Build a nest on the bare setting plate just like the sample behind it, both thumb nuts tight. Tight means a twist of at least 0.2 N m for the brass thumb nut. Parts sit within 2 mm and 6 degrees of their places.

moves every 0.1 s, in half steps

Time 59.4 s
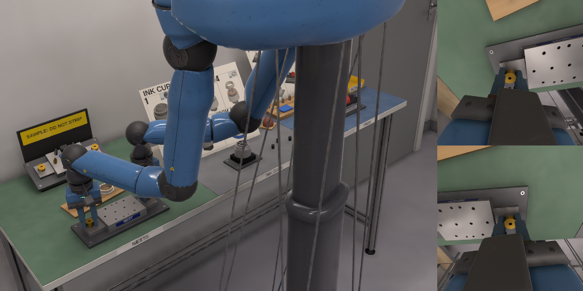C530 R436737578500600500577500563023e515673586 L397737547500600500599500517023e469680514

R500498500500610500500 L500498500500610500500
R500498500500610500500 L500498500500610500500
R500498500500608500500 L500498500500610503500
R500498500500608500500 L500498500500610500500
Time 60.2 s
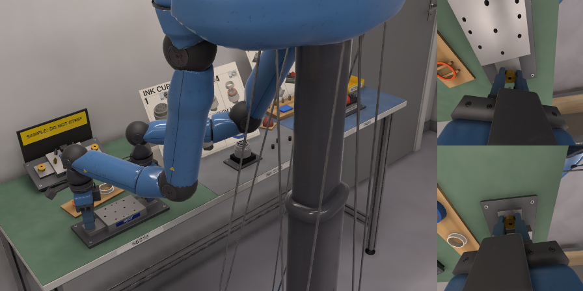C530 R436737578500600500565500424023e515673586 L397737547500600500520500402023e469680514

L500498500501512501500
hold
hold
hold
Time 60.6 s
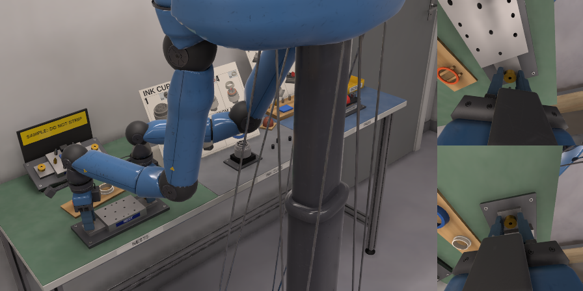C530 R435737579500600500562500421033e515673586 L396737547500600500514500401033e469680514

R503500500
hold
hold
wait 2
R500500500500454500500 L500500500500454500500
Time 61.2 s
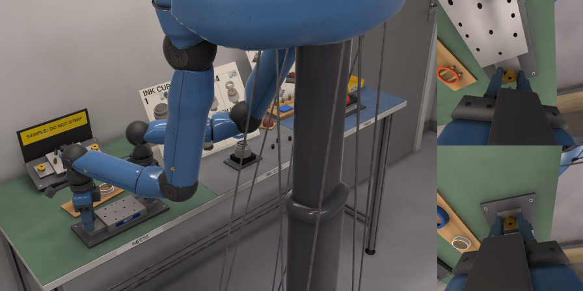C530 R436737579500600500565500424033e515673586 L397737547500600500519500402033e470680514

R500500500500408500500 L500500500500408500500
R500500500500392500500 L500498500500392500500
R500500500500392500500 L500498500500390500500
R500498500500392500500 L500500500500390500500
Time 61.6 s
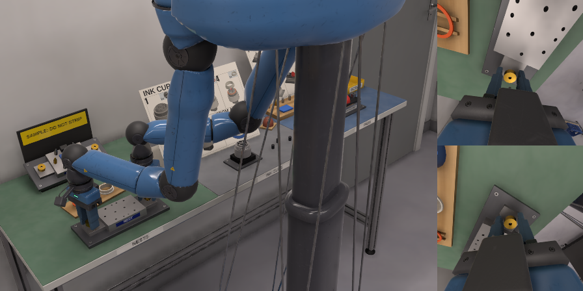C530 R436737579500600500599500485033e515673586 L396737547499600500579500439033e470680514

R500498500500390500500 L501500499500390500500
R500500500500390500500 L501500499500392500500
R501500499500392500500 L501500501501392499500
R501500499500392500500 L501498501501392499500
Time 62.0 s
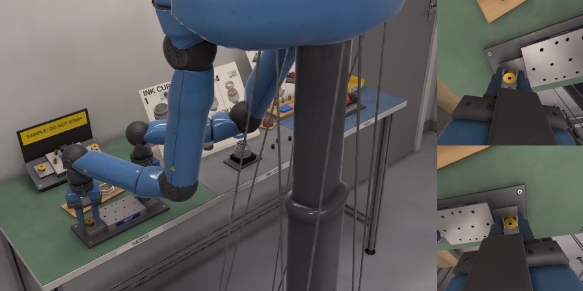C530 R436737578500600500570500571033e515673586 L397737547500600500596500528033e470680514

R500500500500390500500 L500498500500390500500
R500500500500390500500 L500500500500390500500
R500498500500392500500 L500500500500392500500
R500498500500392500500 L500500500500392500500
